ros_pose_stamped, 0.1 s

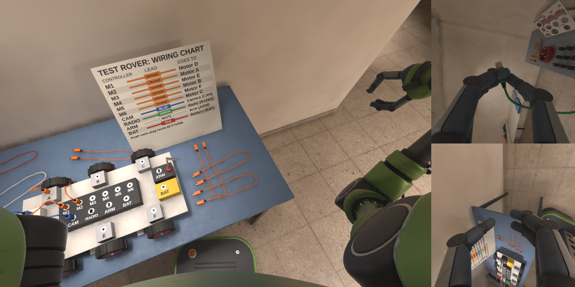R 530 -504 1166, 39 24 -89, -80 -39 -45, 24, tips 0 -22 145, 12 20 147, -12 20 146. L -46 993 1531, -15 99 -6, 9 -5 -99, 1, tips 0 13 145, 12 3 143, -12 -14 147. Base. Head -2 60. Camera 100 -4 1647, 50 -1 -87, -3 -100 0
right_pose: {position: {x: 0.5300, y: -0.5042, z: 1.1663}, orientation: {x: -0.828, y: 0.509, z: -0.106, w: 0.208}}
right_gripper: {position: 0.0245}
right_thumb: {thumb_x: 0.0000, thumb_y: -0.0216, thumb_z: 0.1453}
right_index: {index_x: 0.0115, index_y: 0.0198, index_z: 0.1468}
right_middle: {middle_x: -0.0115, middle_y: 0.0202, middle_z: 0.1463}
left_pose: {position: {x: -0.0459, y: 0.9930, z: 1.5309}, orientation: {x: -0.725, y: -0.082, z: 0.022, w: 0.683}}
left_gripper: {position: 0.0011}
left_thumb: {thumb_x: 0.0000, thumb_y: 0.0125, thumb_z: 0.1450}
left_index: {index_x: 0.0115, index_y: 0.0026, index_z: 0.1428}
left_middle: {middle_x: -0.0115, middle_y: -0.0139, middle_z: 0.1468}
base: {forward: 0.0000, left: 0.0000, turn_left: 0.000}
head: {pan: -0.026, tilt: 1.047}

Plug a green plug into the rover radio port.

right_pose: {position: {x: 0.5290, y: -0.5031, z: 1.1672}, orientation: {x: -0.828, y: 0.509, z: -0.107, w: 0.207}}
right_gripper: {position: 0.0243}
right_thumb: {thumb_x: 0.0000, thumb_y: -0.0214, thumb_z: 0.1452}
right_index: {index_x: 0.0115, index_y: 0.0197, index_z: 0.1469}
right_middle: {middle_x: -0.0115, middle_y: 0.0203, middle_z: 0.1463}
left_pose: {position: {x: -0.0473, y: 0.9945, z: 1.5299}, orientation: {x: -0.726, y: -0.082, z: 0.022, w: 0.682}}
left_gripper: {position: 0.0000}
left_thumb: {thumb_x: 0.0000, thumb_y: 0.0036, thumb_z: 0.1414}
left_index: {index_x: 0.0115, index_y: 0.0022, index_z: 0.1431}
left_middle: {middle_x: -0.0115, middle_y: 0.0005, middle_z: 0.1413}
base: {forward: -0.0015, left: -0.0306, turn_left: -0.020}
